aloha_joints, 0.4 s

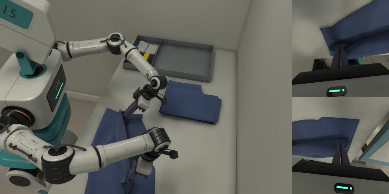R joints 113 36 -121 72 -55 98 35, 469 -270 109, -36 4 -93, -10 -99 0, 4. L joints 98 13 -109 65 -48 102 48, 409 83 67, -59 0 -81, -1 -100 1, 4. Torso joints 277. Base. Camera 541 -781 1009, -3 72 -69, 100 5 1
[1.706, 0.230, -1.907, 1.138, -0.846, 1.772, 0.840, 0.03, 1.968, 0.627, -2.109, 1.262, -0.957, 1.707, 0.611, 0.03, 0.277, 0.000, 0.000, 0.000]

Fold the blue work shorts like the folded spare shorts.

[1.631, 0.132, -1.920, 0.900, -0.856, 1.835, 0.743, 0.00, 1.804, 0.467, -2.101, 0.922, -0.976, 1.726, 0.438, 0.04, 0.277, 0.000, 0.000, 0.000]
